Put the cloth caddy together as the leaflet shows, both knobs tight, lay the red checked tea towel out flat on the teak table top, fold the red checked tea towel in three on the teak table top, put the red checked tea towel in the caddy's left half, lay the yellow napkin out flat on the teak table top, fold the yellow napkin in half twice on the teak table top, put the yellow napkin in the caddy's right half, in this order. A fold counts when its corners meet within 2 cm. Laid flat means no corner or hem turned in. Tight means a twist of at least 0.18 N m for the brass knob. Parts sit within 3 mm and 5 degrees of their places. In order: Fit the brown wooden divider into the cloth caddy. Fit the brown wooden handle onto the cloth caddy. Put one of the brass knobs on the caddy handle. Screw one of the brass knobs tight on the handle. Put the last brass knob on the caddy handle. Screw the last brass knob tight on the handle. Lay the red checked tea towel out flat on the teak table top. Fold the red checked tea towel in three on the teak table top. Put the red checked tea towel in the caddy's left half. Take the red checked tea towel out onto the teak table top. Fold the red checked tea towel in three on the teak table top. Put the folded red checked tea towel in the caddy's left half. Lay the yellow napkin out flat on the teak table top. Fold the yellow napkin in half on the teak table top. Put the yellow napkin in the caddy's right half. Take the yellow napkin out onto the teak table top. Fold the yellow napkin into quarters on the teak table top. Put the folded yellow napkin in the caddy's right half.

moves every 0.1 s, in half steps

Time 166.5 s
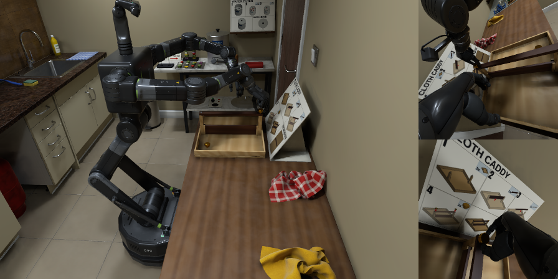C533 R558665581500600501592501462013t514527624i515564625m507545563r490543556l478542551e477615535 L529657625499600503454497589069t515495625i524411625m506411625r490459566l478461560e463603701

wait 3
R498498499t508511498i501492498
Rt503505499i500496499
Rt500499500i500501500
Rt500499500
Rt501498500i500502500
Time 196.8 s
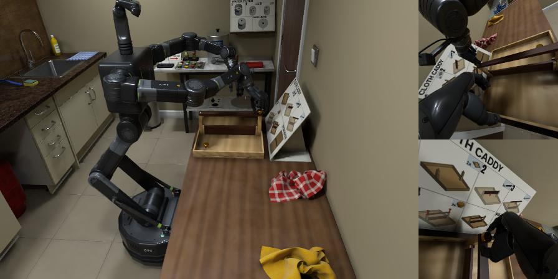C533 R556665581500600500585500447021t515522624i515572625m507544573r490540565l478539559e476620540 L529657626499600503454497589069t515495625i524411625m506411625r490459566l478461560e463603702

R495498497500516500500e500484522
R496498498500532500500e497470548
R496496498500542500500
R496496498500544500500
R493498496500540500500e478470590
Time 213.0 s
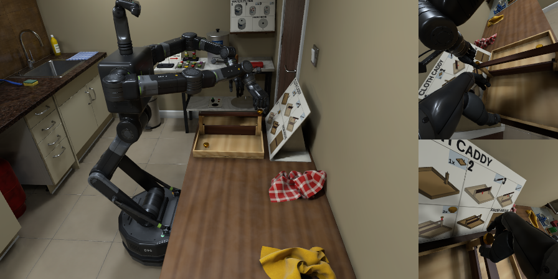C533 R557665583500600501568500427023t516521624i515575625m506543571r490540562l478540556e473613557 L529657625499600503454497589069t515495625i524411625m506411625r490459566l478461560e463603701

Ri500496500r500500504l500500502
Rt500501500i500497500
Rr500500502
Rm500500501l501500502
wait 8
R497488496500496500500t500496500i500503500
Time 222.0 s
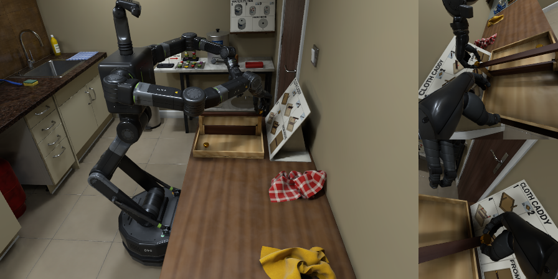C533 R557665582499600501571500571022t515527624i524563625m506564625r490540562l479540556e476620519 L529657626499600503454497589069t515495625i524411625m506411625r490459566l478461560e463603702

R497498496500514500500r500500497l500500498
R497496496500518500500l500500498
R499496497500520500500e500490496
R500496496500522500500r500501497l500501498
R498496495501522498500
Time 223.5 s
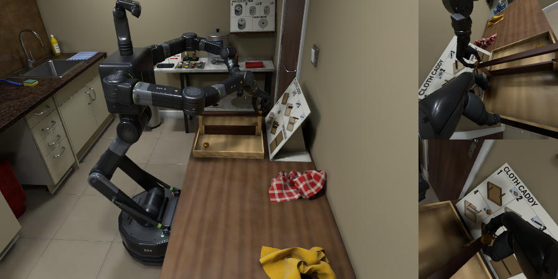C533 R557665582500600502592500539021t511528623i525561625m506565625r490543556l478542551e476618517 L529657626499600503454497589069t515495625i524411625m506411625r490459566l478461560e463603701

R501496494500508500500
R498496495500510500500
R498498495498510499500t513528490
R498498495498510499500
R498496495500508500500
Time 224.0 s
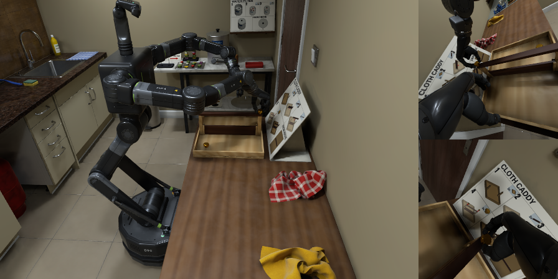C533 R557665582500600501594499533021t511528623i525561625m506564625r490543556l478542551e476618518 L529657626499600503454497589069t515495625i524411625m506411625r490459566l478461560e463603701

R498496495500508500500
R498496495500508500500t514528490i496486495
R498496495500510500500
R498496495500510500500
R496498498500498500500
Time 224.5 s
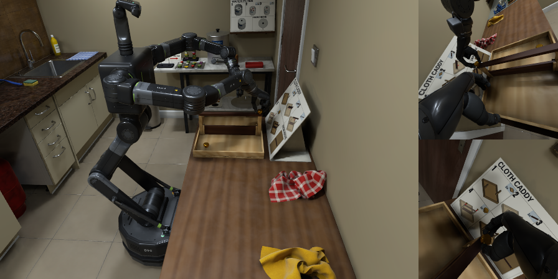C533 R557664582500600502596500528021t514527624i524562625m506565625r490543556l478542551e476618518 L529657626499600503454497589069t515495625i524411625m506411625r490459566l478461560e463603701

hold
hold
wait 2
Rt507516496i499492498m500491497
Rt501501500i500499500m500499500
Rt500499500i500501500m500501500
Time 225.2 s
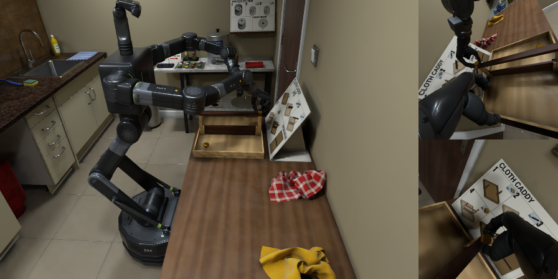C533 R557664582500600502595500531022t514527624i524563626m506565626r490543556l478542551e476618518 L529657626499600503454497589069t515495625i524411625m506411625r490459566l478461560e463603701

Rt500499500i499502500m500501500
Rt500498500i499502500m500501500
Rt500498500i500502500m500502500
Rt501493500i500509500m500508500r500499502l500499501
Rt501491500i500513499m500511499r500498506l501498505
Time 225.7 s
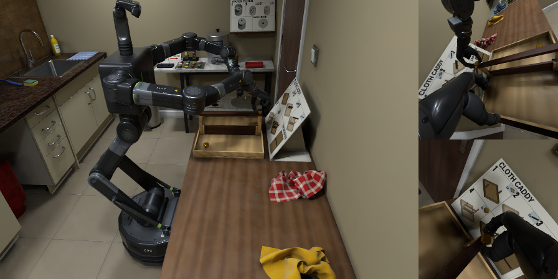C533 R557665582500600501595500530031t514523624i524568626m506569626r490543556l478541551e476618518 L529657625499600503454497589069t515495625i524411625m506411625r490459566l478461560e463603701

Rt501493500i500510499m500508499r500498504l500499504
Rt500497500i500504500m500503500r500497504l500499503
Rr500498504l500500502
hold
hold
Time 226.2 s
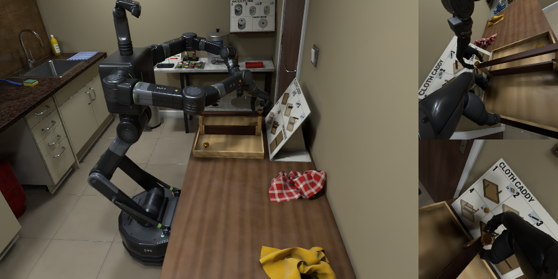C533 R557665582500600501595500530046t515517624i524577626m506577625r490539563l478540556e476618518 L529657625499600503454497589069t515495625i524411625m506411625r490459566l478461560e463603701

Rr500500502l500500502
hold
Rr500501501
Rr500501501l501499502
R499494497t500498500i500502500m500502500
R499482497i500503500m500503500
R496466498i500502500m500502500
R492464494500498500500t500495500i500505500m500505500
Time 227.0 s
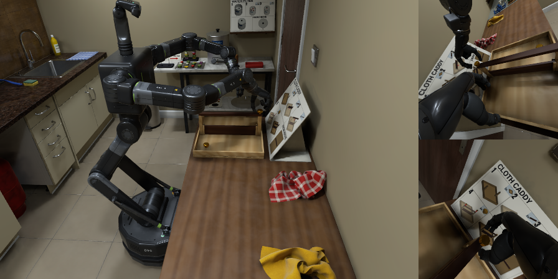C533 R557662582500600501595500530049t515515624i524579626m506579625r490540566l479539560e476617518 L529657626499600503454497589069t515495625i524411625m506411625r490459566l478461560e463603702

R487470486500496500500t500498500i500502500m500502500
R473484470500494500500t500493500i500506500m500506500
R454494454500494500500t500498500i500501500m500501500
R433502438500492500500t500493500i500506500m500506500
R419500431500492500500t500498500i500501500m500502500e462506399
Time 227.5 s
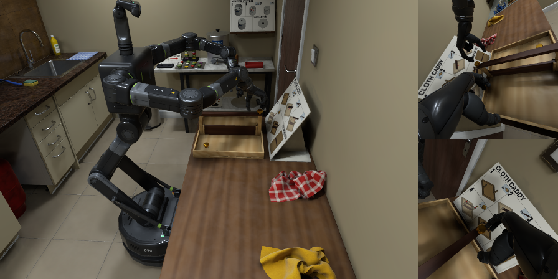C533 R549658574500600501594499534060t515509624i524584626m506584625r490540566l479539560e473617505 L529657626499600503454497589069t515495625i524411625m506411625r490459566l478461560e463603701

R413502434499492502500t500493500i500507500m500507500
R410504439499492502500t500498500i500502500m500502500
R414510453499492502500t500493500i500507500m500507500
R419510465501492503500t500498500i500502500m500502500
R421514475501492503500t500493500i500507500m500507500
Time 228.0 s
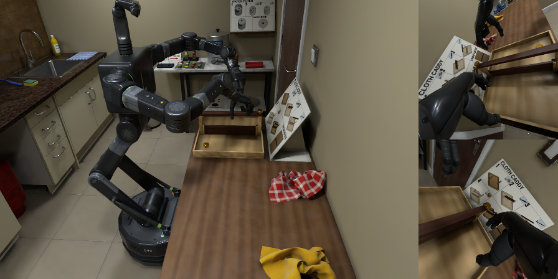C533 R528660560500600501591499541075t515502624i524592626m506592626r490540566l479539560e462619484 L529657625499600503454497589069t515495625i524411625m506411625r490459566l478461560e463603702

R421518479501492503500t500498500i500502500m500502500e464506452
R419526483499492502500t500493500i500507500m500507500
R418532484500494500500t500497500i500503500m500503500
R419536487500494500500t501493500i500505500m500508500
R420540490499492502500t501497500m500503500
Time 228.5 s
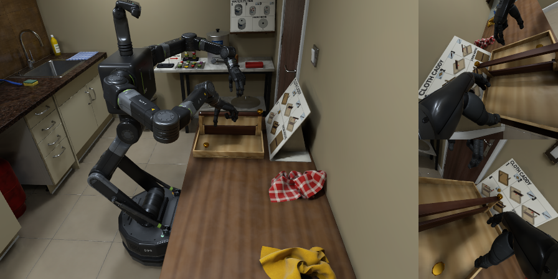C533 R509667556500600501589499546090t515494624i524599626m506599626r490540566l479539560e452623473 L529657625499600503454497589069t515495625i524411625m506411625r490459566l478461560e463604702

R423540496499492502500t500494499i500506499m500506500
R429538501500494500500t500498499i500503499m500502499
R441532505502496501500t500496499i500504499m500504500
R455524504
R474514502499498502500e493502496
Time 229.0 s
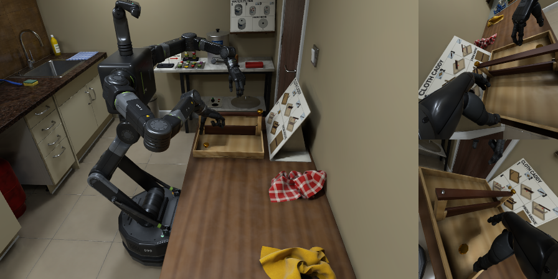C533 R493676556500600501587500550096t515488623i524605625m506606626r490540566l479539560e445628468 L529657625499600503454497589069t515495625i524411625m506411625r490459566l478461560e463604701

Rm500501500
R497498501
hold
hold
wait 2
R499498502
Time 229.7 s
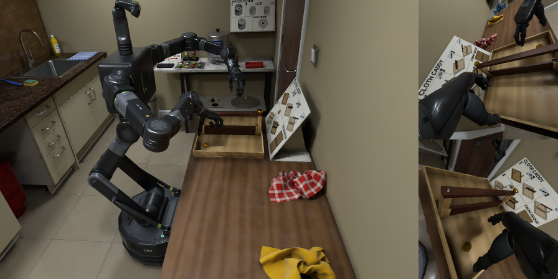C533 R492677556499600500586501551096t515487623i524606624m506606626r490540566l479539560e445628468 L529657625499600503454497589069t515495625i524411625m506411625r490459566l478461560e463603701

hold
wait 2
Rm500499500
Ri497500500m499486500
Ri494500500m498460489
Ri493500500m499444466
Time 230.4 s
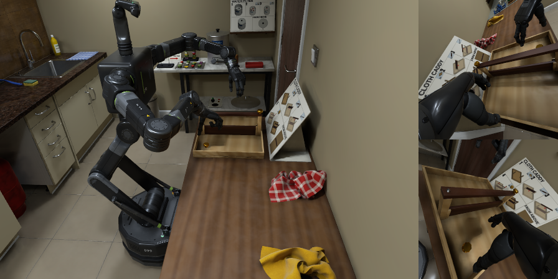C533 R492677557499600500586501551095t515487623i521606624m505589624r490540566l479539560e445628469 L529657625499600503454497589069t515495625i524411625m506411625r490459566l478461560e463603701

Ri494500500m501455453
Rm502478462
Rm501494481
Rm500499494
Rm500500498
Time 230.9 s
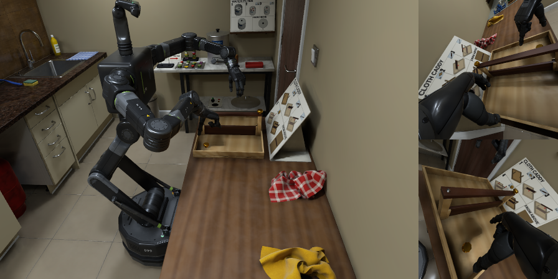C533 R492677557499600500586501551072t515487623i515606624m506544575r490540566l479539560e445628468 L529657625499600503454497589069t515495625i524411625m506411625r490459566l478461560e463603701

hold
Rm500500499
hold
Rt500503501i500498501
R495502497
R492506498t500503501i500492502
R488512498t500505501i500496501
R485516499t500508501i500494501
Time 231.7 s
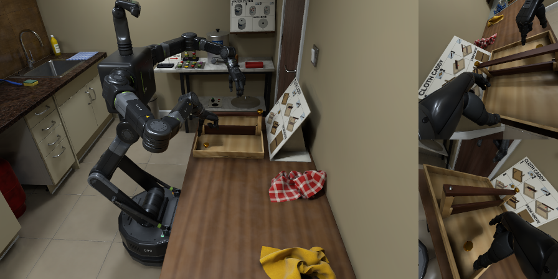C533 R490679557499600500586501551064t515493624i515599625m506544574r490540566l479539560e445629468 L529657625499600503454497589069t515495625i524411625m506411625r490459566l478461560e463603701

R486520497501500498500t500511500i500495500
R485524499t500511500i500492500
R487524500t500510500i500489500
R487524500t500511500i500489500
R491524500t500509500i500489500
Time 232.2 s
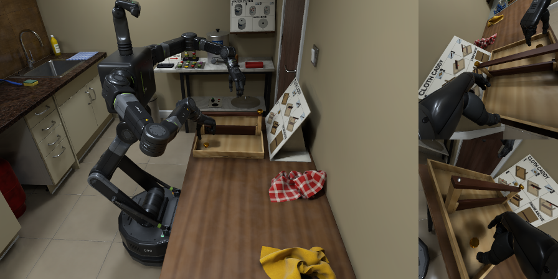C533 R488685556500600501586500551040t515510625i515585626m506544574r490540566l479539560e442632468 L529657625499600503454497589069t515495625i524411625m506411625r490459566l478461560e463603701

R491524500i500495500m500500499r500500499l500500499
R493524501t500499500i500499500m500499500r499500500l500501500
R495520502t500502500i500496500m500500501r499500500
R496516500i500495500m500500501r500500501
R497510501t500503500
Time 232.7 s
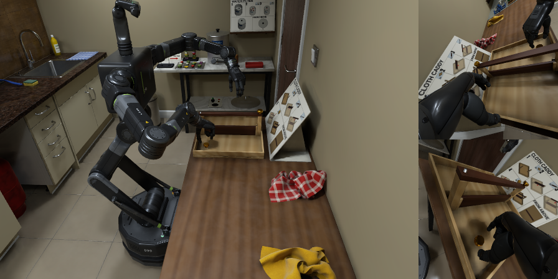C533 R487690557500600501586500551032t515514625i515577626m506544575r490540566l479540560e441635468 L529657625499600503454497589069t515495625i524411625m506411625r490459566l478461560e463603701

R498506499t500500499l500499500
Rt500505499i500494499m500500499r500500499l500499499
Rt500502500i499500500l500499500
Rt500503500i500497499
Rt499500500i500503500
R497500501m500500501
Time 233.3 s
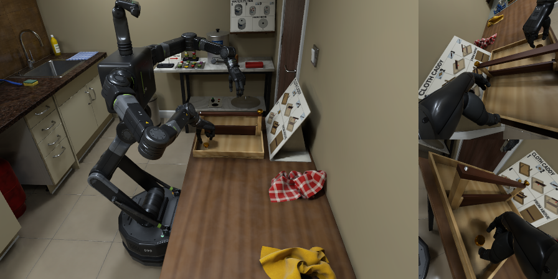C533 R487691557500600501586500551027t515517624i515575625m506544574r490540566l478539560e441636468 L529657625499600503454497589069t515495625i524411625m506411625r490459566l478461560e463603701

R497502501i500502500
R497508501r500500501
R498512499
R498514499t501503500i500497500m500500499r500501500
R497514501t501507500i500494500m500500497r500500497l501501498
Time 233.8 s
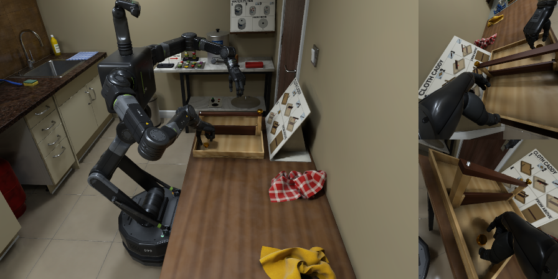C533 R486694557500600501586500551026t515518624i515575625m506543574r490541566l478539560e440637469 L529657625499600503454497589069t515495625i524411625m506411625r490459566l478461560e463603701

R497516501499500502500t501502500i500499500m500500499r500500499l500501500
R497516501t500499500i500502500m500500501r500500501e505502503
R497514501l500500501
R500510500r500500501
hold
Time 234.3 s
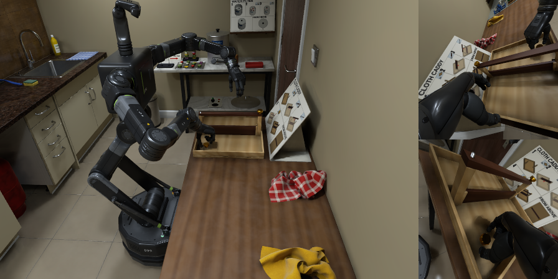C533 R486697557499600500586501551026t515519624i515575625m506543574r490540566l479539560e441639469 L529657625499600503454497589069t515495625i524411625m506411625r490459566l478461560e463604701

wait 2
Rt500503500i500498500
Ri500497500
Rt500508499i500493499m500500498r500500498l500500498
Rt499500500i499500500m500501500r500499500l501500500
Rt500504500i500496500m500500499r500500499l500500499
Rt500500501i500500501m500500501r500500501l500500501
Rt500501500
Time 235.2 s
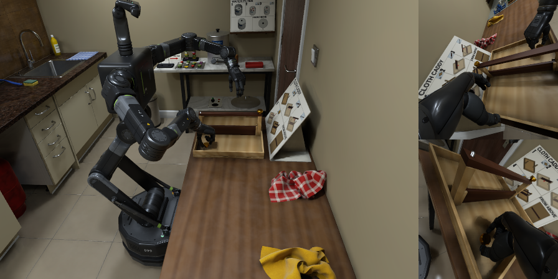C533 R486698557499600500586501551018t515524624i515571625m506544573r490540565l479539559e441639469 L529657625499600503454497589069t515495625i524411625m506411625r490459566l478461560e463604701

Rt501507499i501493499m500500499r500500499l500500499
Rt501510498i501490498m500500497r500500497l501500497
Rt501513497i501488497
Rt501512497i501489497m500500497r500500497l501501497
Ri501489497m500500497r500500497
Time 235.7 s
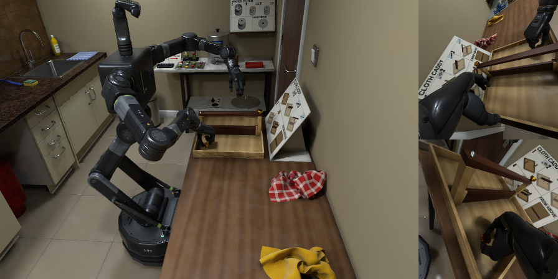C533 R486698557499600500586501551013t516528624i516567625m506544571r490540563l479540556e441639469 L529657625499600503454497589069t515495625i524411625m506411625r490459566l478461560e463604701

Rt500512497i501487497m500500497l500500498
Rm500500497r500500497l500500498
Rm500500497l500500498
hold
Rm500500497r500501498l500501498
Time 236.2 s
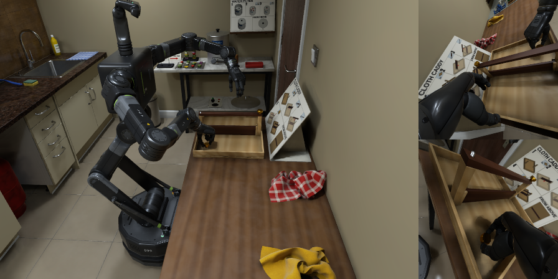C533 R486698557499600500586501551013t515528624i515567625m506544566r490540559l479540553e441639469 L529657625499600503454497589069t515495625i524411625m506411625r490459566l478461560e463604701

hold
R498492499
R496482498m500501499r500501499l500501499
R496466498
R498454499
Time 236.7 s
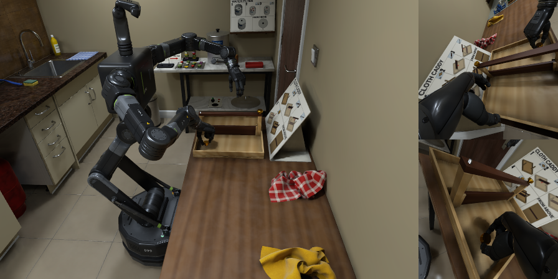C533 R486693557499600500586501551013t515528624i515567625m506544563r490541557l478542551e441637469 L529657625499600503454497589069t515495625i524411625m506411625r490459566l478461560e463604701

R499442502500498500500r499501499
R498436504500496500500
R497432510500492500500
R496434516500488500500
R492434528501484498500e527464509
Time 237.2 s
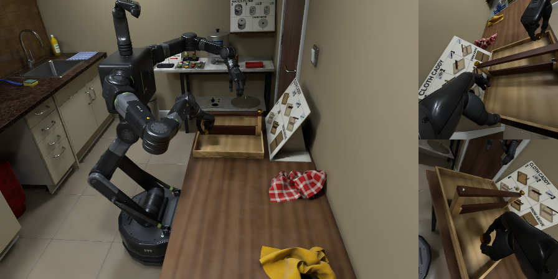C533 R486678560499600501583501556013t515528624i515567625m506545563r490542556l478542551e445631469 L529657625499600503454497589069t515495625i524411625m506411625r490459566l478461560e463604701

R490436536501484498500
R487442543500484500500
R486446549502484501500
R484450553502482501500
R482458552500482500500
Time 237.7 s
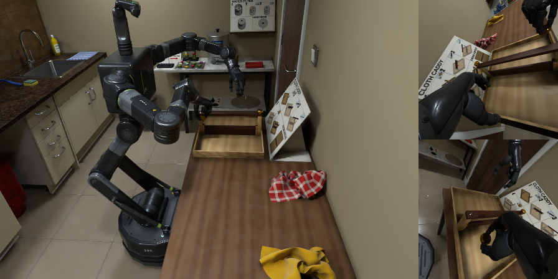C533 R483665572499600501574500568013t515528624i515567625m506545563r490542556l478542551e454624475 L529657625499600503454497589069t515495625i524411625m506411625r490459566l478461560e463603701

R481464553500482500500
R479468557500482500500
R481476558500484500500
R487490554500488500500e536492548
R497502546
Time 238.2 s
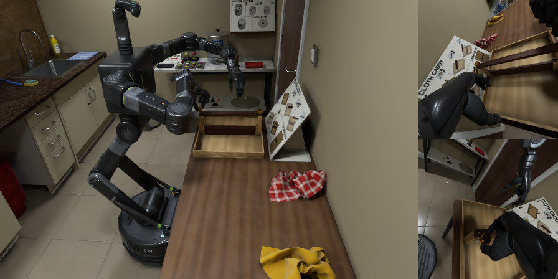C533 R479660586499600500564500576013t515528624i515567625m506545563r490542556l478542551e463621486 L529657626499600503454497589069t515495625i524411625m506411625r490459566l478461560e463603701

R500510534
R501510519503498499500
hold
R498500499
hold
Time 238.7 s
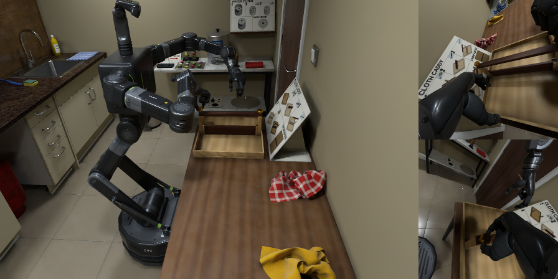C533 R480662589499600501564500577013t515528624i515567625m506545563r490542556l478542551e466623491 L529657625499600503454497589069t515495625i524411625m506411625r490459566l478461560e463603701

hold
hold
Rt499512497r500501500
R496498500
hold
R497500501
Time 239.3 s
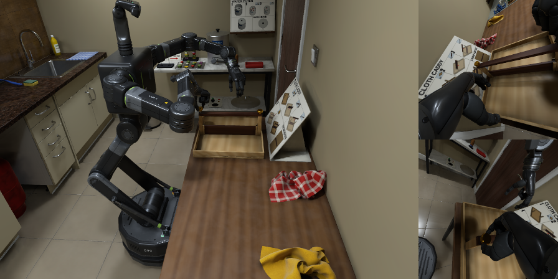C533 R480662590499600501564499577013t513528624i515567625m506545563r490543556l478542551e466623491 L529657625499600503454497589069t515495625i524411625m506411625r490459566l478461560e463604701

hold
R498502499
hold
hold
R499500497
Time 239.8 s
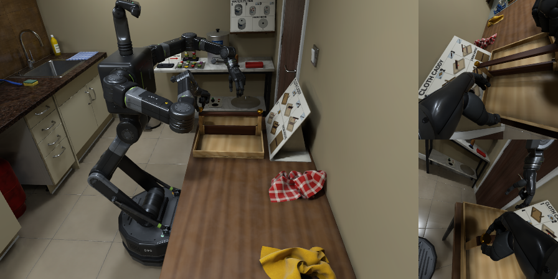C533 R480662590499600501564499577013t513528624i515567625m506545563r490543556l478542551e466623491 L529657625499600503454497589069t515495625i524411625m506411625r490459566l478461560e463604701

R499502497
R498502499t502513497
R496502498
hold
R497500496
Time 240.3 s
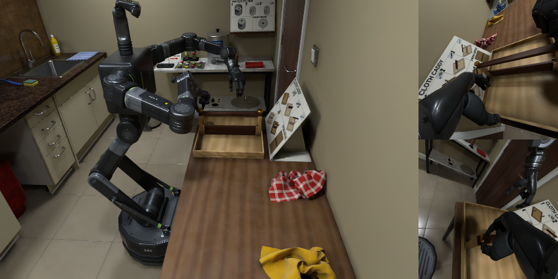C533 R480663590499600501564499577013t514528624i515567625m506545563r490543556l478542551e466624491 L529657626499600503454497589069t515495625i524411625m506411625r490459566l478461560e463604701

R498500499
R498502499
R496502498
R497502496
hold
R498498499
hold
